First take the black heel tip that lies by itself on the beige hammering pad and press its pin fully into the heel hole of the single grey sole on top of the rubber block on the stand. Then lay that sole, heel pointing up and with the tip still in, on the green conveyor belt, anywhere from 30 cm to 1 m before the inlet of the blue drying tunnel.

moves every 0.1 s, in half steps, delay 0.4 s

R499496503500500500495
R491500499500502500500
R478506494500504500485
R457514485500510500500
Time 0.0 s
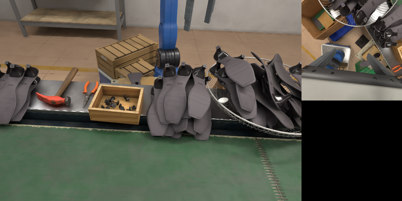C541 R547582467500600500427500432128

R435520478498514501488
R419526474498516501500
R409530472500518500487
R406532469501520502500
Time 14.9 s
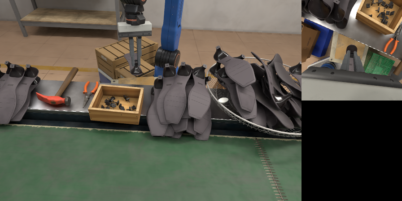C541 R482613445502600490403499475014

R461488402500466500500
R459496398498468501500
R459496398498470501500
R460496400498470501500
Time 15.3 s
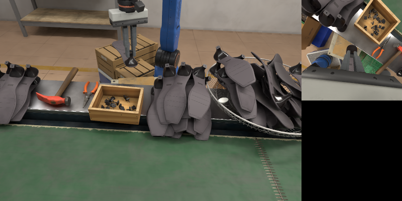C541 R477601433501600498410500457014

R462498399498468501500
R462496401498468501500
R462496401498470501500
R462496399498470501500
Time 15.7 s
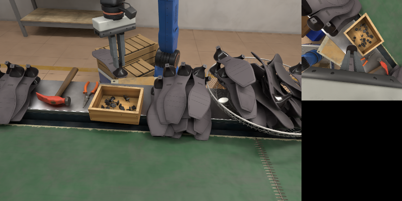C541 R468601409502600498424501435014

R461496397498470501500
R460496400500470500500
R461496402500470500500
R461498403498470501500
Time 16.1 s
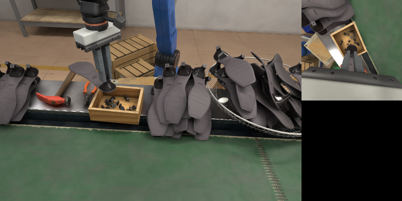C541 R460601390503600498439500421014

R463498407498470501500
R467510416498470501500
R470528424500470500500
R477554442500472500500
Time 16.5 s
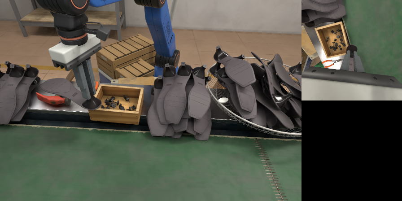C541 R451601366503600499460501408014

R487584467500474500500
R495590487498478501500
R499586498498482501500
R499572503498488501500
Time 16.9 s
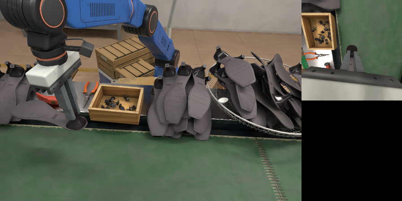C541 R444608349503600500481501402014

R500548504
R501522504
R501506504
hold
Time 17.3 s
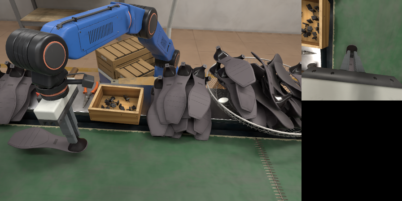C541 R443625347504600501494501400014

hold
hold
hold
hold
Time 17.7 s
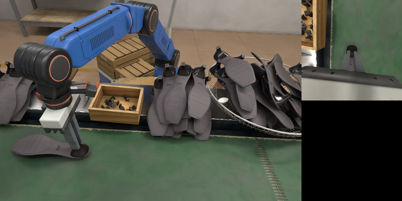C541 R443631348503600500495500400014

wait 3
R501500502
R501504502
R499506503
R500506504
R500506504
R501494502
hold
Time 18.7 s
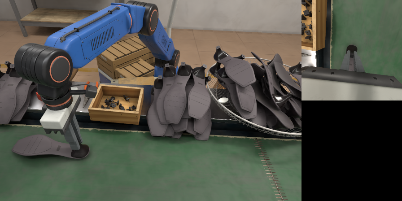C541 R444632348503600500495500400014

hold
hold
hold
hold
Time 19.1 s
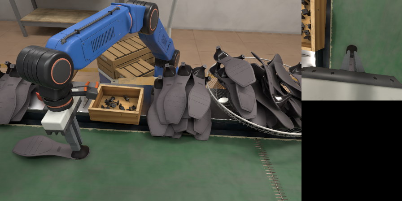C541 R443633348503600500495500400014

R501494502500500500531
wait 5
R499496503500500500504
R499486503
R499470503500500500508
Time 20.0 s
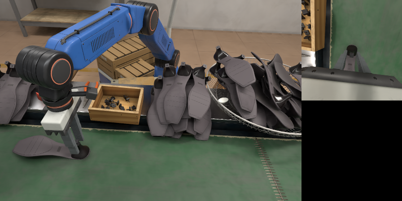C541 R443633348503600500495500400045

R500448504
R499428509500500500511
R503414518
R509410533500500500509
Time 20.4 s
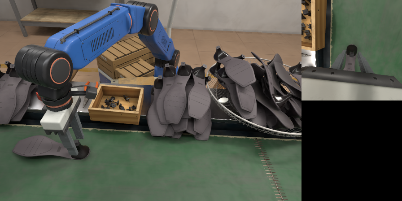C541 R443632348503600500495500400057

R517418547
R523430558500500500503
R523448551
R515462537
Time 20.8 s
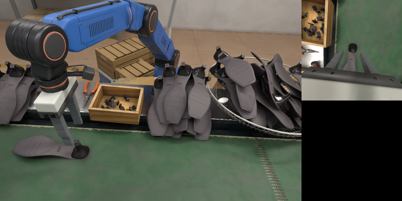C541 R444617350503600500495500400077

R508480520
R503490512
hold
hold
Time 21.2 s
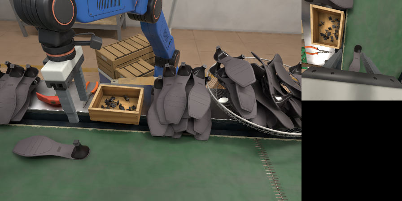C541 R448604361503600500495500400080

R501494502
R501494502
hold
hold
hold
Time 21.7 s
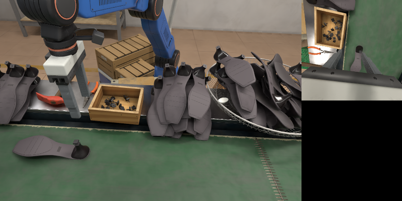C541 R449603362503600500495500400080

hold
hold
hold
hold
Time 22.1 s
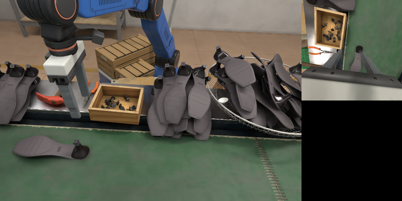C541 R449603362503600500495500400080

hold
hold
hold
hold
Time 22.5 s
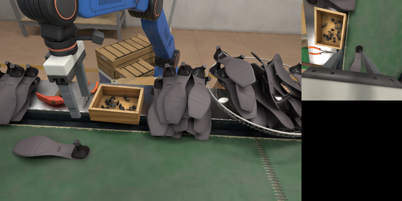C541 R449603362503600500495500400080

done
